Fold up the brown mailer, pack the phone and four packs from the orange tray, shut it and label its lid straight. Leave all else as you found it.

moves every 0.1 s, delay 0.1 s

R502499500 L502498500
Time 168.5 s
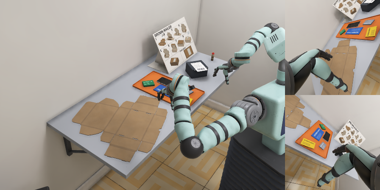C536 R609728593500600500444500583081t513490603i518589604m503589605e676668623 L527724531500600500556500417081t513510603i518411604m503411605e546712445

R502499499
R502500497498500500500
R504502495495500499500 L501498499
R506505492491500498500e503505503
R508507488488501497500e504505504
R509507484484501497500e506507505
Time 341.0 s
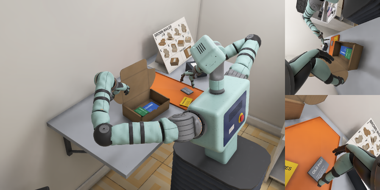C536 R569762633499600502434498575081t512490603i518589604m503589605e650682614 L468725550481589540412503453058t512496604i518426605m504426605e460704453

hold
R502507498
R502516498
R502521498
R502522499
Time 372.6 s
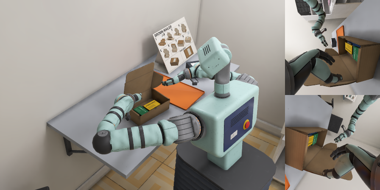C536 R532736600424548544444485419043t512511604i518567605m504568606e647736604 L483738558472566570416518449043t512488604i518433605m504433606e460704445

R483506519496499497500e480501506 L489492506493504490500
R482510515 L485504517
R488507509 L485510521499500498500
R496502503500500500500t500502500i500499500m500498499 L490510518t500498500i500501500m500501500e498510520
R498499497501501499500t500507500i500494500m500493499 L498505512499499501500t500493500i500507500m500507500
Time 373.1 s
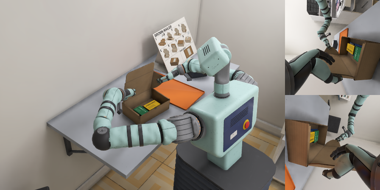C536 R525739609426555538445482419044t512511604i518567605m504568606e639735608 L476738563486575564416525452044t512489604i518433605m504432605e459708452

R495498493502503499500t500512501i500488501m500488500 L505501509498498503500t500488500i500512500m500512500
R493499492502504498500t500512500i500488500m500489500 L508499508498497504500t500488500i500512500m500512500
R492500492502505497500t500511500i500488500m500488500 L509499507497496504500t500501500i500513500m500513500
R492499493502505498500t501503499i500497499m500500499 L508499506497496503500t501498499i500502499m500500499
R494498493502504498500t502511496i499494497m500500498 L508498505497497503500t502488496i500505497m500500498
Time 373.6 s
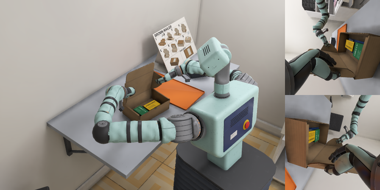C536 R521740606430556544440486421019t512523605i518554606m504554605e635735609 L477740569479577560417519448020t512479605i518447606m504446606e459704459

R495497494502503498500t502518493i499490495m500498498 L507498504498497503500t502477493i499508495m500501497
R496498495501502499500t503526488i499485493m500493497 L505498503499498502500t503472489i499514494m500506497
R497499494501502500500t502520490i500489495 L506498503499499502500
R497499493502502500500t502518491i500488495m500493498 L508499503500499502500t502482491i500512495m500508498
R497499494502501500500t502517492i499486494 L508499502501499502500t501483492i500514494
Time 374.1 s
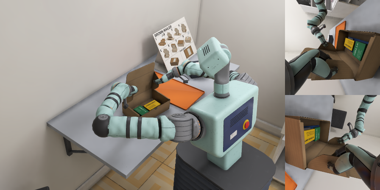C536 R518740604434557549435490425000t514535600i517546602m504549602e630737609 L480740571473578556419513443000t515465600i517454602m504451602e459700463

Rt501518492i498485494m500496500 Lt501482491i499516493m500505499
Rt500520491i495484493m500496500 Lt500480491i498516493m500504500
Rt499522490 Lt499478490i497517493m500504500
Rm500497499 Lt499478489i498518492m500504499
Rt500520489i497483491m500497498 Lt500477488i499520490m500505498
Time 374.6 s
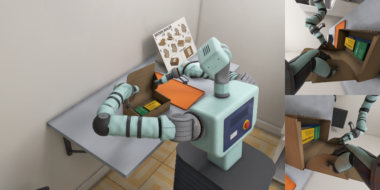C536 R517740603435556551434491425000t516535601i520545604m504544602e629738608 L482740572471577557419512442000t516465601i517454604m504457602e459700464

hold
R502501496503499503500 L503501497502500502500
R505504493506499506500t501522489i499480490m500493498 L507504493505499505500
R508505491507499507500 L509506490508499507500
R508505491508499507500 L510506489508500507500
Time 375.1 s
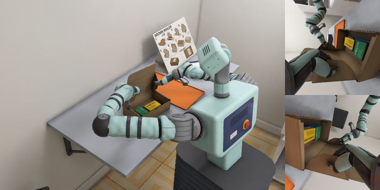C536 R518741602432551553435492425000t515536601i517546604m503544603e631741607 L482741571468574559419511442000t516465602i518455604m503458602e458701462

R506506492508499507500 L509506491508500507500
R505507493508500507500 L507507493508500507500
R505507494508500507500 L506507494508500507500
R504507495508500507500 L506507495508500507500
R504508494509500508500 L506509495509500508500t499476488i498520489m501505498
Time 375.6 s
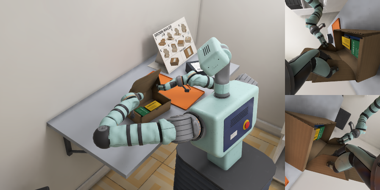C536 R521745598426534559436494423000t515535602i518545604m503543603e637750599 L486744567459559569418509443000t516465602i518455604m503458602e459711456

R505511494511499510500 L507511494511500510500
R505511495511499510500 L506511494510500510500
R504509496509500508500t500523488i498480489m501495496 L505509496508500508500
R505505499 L503505497505500504500
R508501504502500502500 L501502498502500502500
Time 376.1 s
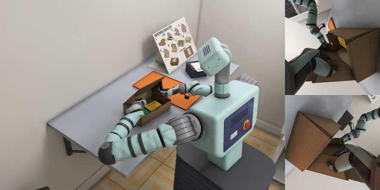C536 R523749596423511562437498422000t515535602i518545604m503543603e642758590 L488749564451539578417506445000t516465603i517455604m504458603e464728450

R507499505
hold
hold
L501500500
hold
Lt498476487m500506496
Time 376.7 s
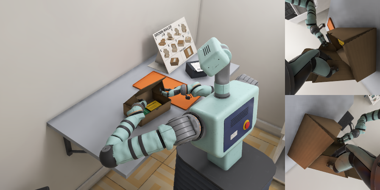C536 R525750597422508562437499422000t514535602i518544604m503544603e645757590 L488749564450537578417506445000t515465603i517455604m504458603e464730449

L501500499t498484493i499514494m500504498
L499500496501501500500t500496499i500503499m500501500
L498499493501502500500t500501500i500499500m500499500
L500497490501504499500t500501500i500498500m500499500
Rt500523488m501492496 L504496485502506498500t500501499i500498499m500498499
L510495480503508498500t500501499i500497500m500498499
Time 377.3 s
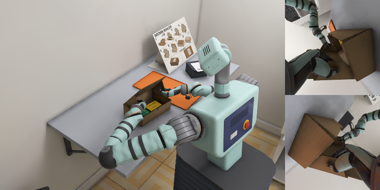C536 R525750597422508562437499422000t514535602i518544604m503544603e645757590 L488749560456536582414508450003t515469603i518454604m503455604e464727444

L515494475503509498500t500505500i500493500m500492500
L514493468502509497500t499507501i500493501m501491501
L505492464502508497500
L487490468500504498500t499509501i500491501m500491502
L474486479498498497500t499513500i500487500m500487501
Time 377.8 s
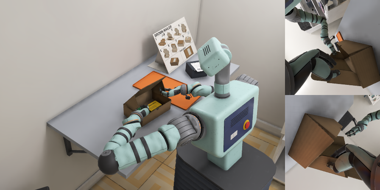C536 R525750597422508562437499422000t513534603i518544604m503544603e645757590 L492746545469535588408514462018t514476604i518446605m504446604e466718431

L474478497495492494500t499517500i500483500m500483500
L478472511492488492500t499518500i500482500m500482500
L481470517491486492500t500516500i500485500m500485500
L483469517491486492500t500510500
L483469516491486492500
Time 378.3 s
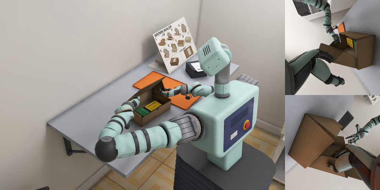C536 R525750597422508563437499422000t513534603i518544604m503544603e645757590 L479733547459550576419519444065t513499604i518421605m504422605e465699430

L483469517491486492500
L486470518492486491500
Rt502523488 L492473518492487491500
L499478518493487491500
L507482519495486490500
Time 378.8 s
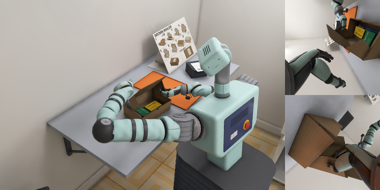C536 R525750597422508563437499422000t513534603i518544604m503544603e645757590 L472719556452569554440519422071t513502604i518419605m504419605e462688442

L515487520497486489500
L522490520498486489500
L526493520499486489500
L528494521499487488500
L528495521498487488500
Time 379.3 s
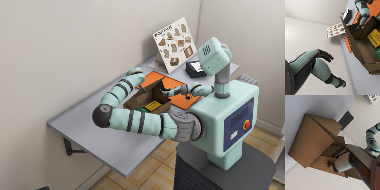C536 R525750597422508563437499422000t513534603i518544604m503544603e645757590 L482715567456582537468525409071t513502604i518419605m504419605e460687462

L528495521498486488500
L528495520499486488500
L528495520499486488500
L527495520498486488500
L528495520498487488500
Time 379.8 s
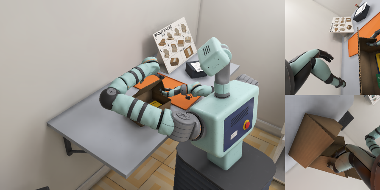C536 R525750597422508563437499422000t513534603i518544604m503544603e645757590 L498713579469592524499525403071t513502604i518419605m504419605e464683485

L527496520499487489500
L527496519499486489500
Rt503523488i498481489m501492495 L525497518499487489500
L521500515499489490500
L514509509499493494500
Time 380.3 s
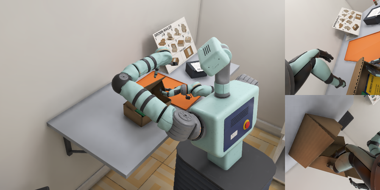C536 R526750598422508563437498422000t513534603i518543604m504544603e645757590 L513712590485598514529518406071t513502604i518419605m504419605e475677504

L507514504500497497500
Rt503523488m499493496 L502509500
hold
hold
hold
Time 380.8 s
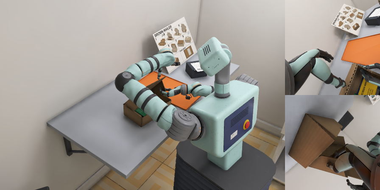C536 R526750598422508562437498422000t513534603i518543604m504544603e645757590 L516717592488599513534516407071t513502604i518419605m504419605e478678508

hold
hold
L499498498
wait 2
Rt504523488m500492495 L502501495500499500500
L505505491
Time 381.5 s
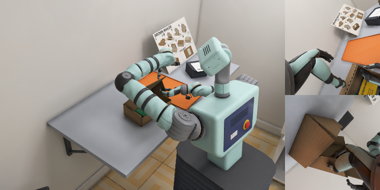C536 R526750598422508562437498422000t513534603i518543604m504544603e645757590 L516717591488599513534516407071t513502604i518419605m504419605e478678508

L508510489500499499500
L509515488499499499500
L508517490498500499500
L506518492498500498500
L504521495498500497500t501502500
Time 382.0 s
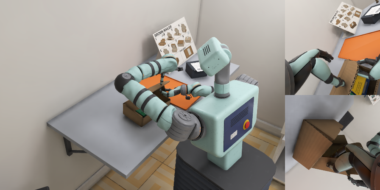C536 R525750597422508562437499422000t514534603i518543604m502544602e645757590 L520724587490599510535513407069t512501605i518419605m504419605e478680508

L501523498497500497500
L498522501497500498500
L495521504498500498500
L494519505501500500500t499495501
L493516505503500502500t499492502
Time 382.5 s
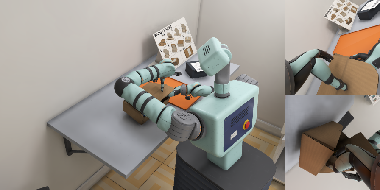C536 R525750598422508563437499422000t515533603i518543604m503544602e645757590 L519735587495600505536506407078t513509603i518419605m504419605e477686510

L491514507501500500500t499490502
Rt501524487i498481488 L490515508499500498500t497486502
L494510505499501499500t498485502
L498504500t498485502
L502498496504500503500t498485501
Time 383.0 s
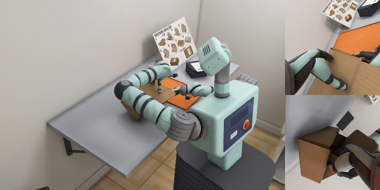C536 R525751598422508563437499422000t517533603i518543604m503542601e645757590 L516740590497600502536503407076t513507604i518419605m504419605e477691511

Rt498524487 L504494493506500505500t498485501
L503495495t499487501
L501498498
Lt500493501
Lt501495501
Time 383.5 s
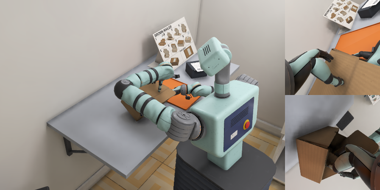C536 R525750598422508563437499422000t517533603i518543604m503542601e645757590 L518738589493600507535508407066t511497605i518419605m504419605e477689510

L499499499t501497501
Rt497525487m501495498 L499492499
L500484499t501498500
L499474499t501500500
R500499499499500499500 L497465501t501504500
R498500501498500498500 L491460507501499501500t500506499
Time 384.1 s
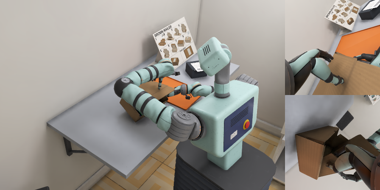C536 R525750598422508563437498422000t515533603i518543603m503543603e645757590 L517729589493599507535509407064t512496605i518419605m504419605e477683509

R495500503496499496500 L484461514502498501500t500505499
R492500506494498495500 L477468522502497502500
R490501508492498493500 L471476527502496502500t500502500
R488502509491498492500 L471480526503496502500
R488502509491498492500t499524487m501492495 L474483523503497503500
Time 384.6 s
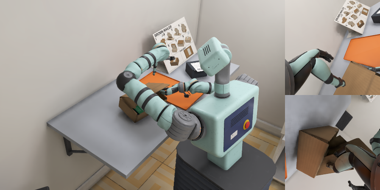C536 R522751601422520560438496421000t514533603i518542603m503544603e642751597 L507713599491599509539512409070t512502604i518419605m504419605e480679511

R489502508491498492500 L480487517503498502500
R489503508491498492500 L486490512502498502500
R490503507492498492500m502491494 L492494505
R492503506493498493500e487479512
R493503505494498495500 L500499499501500500500
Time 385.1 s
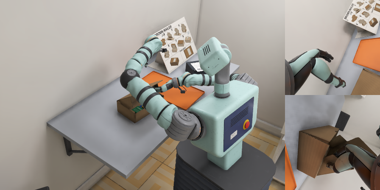C536 R516754606425542552440491420000t513533603i518542603m503544603e634738607 L497708608487599511543515411071t512502605i518419605m504419605e484679514

R494503504495499496500i499482489m501494496
R495502502496499496500
R496501501497499497500t501525487m500494497
R497497501497500497500m500495498
R498494500496500495500
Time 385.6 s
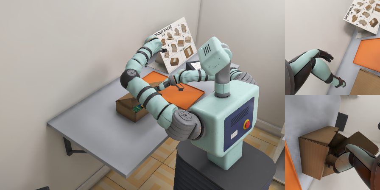C536 R513756608428552546441488420000t512533603i517542603m504544602e630732611 L498708609487599511543516411071t512502605i518419605m504419605e484679514

R498490500494500493500
R498487501492500491500
R497487502491500489500
R497487503491500489500
R497487503491500491500
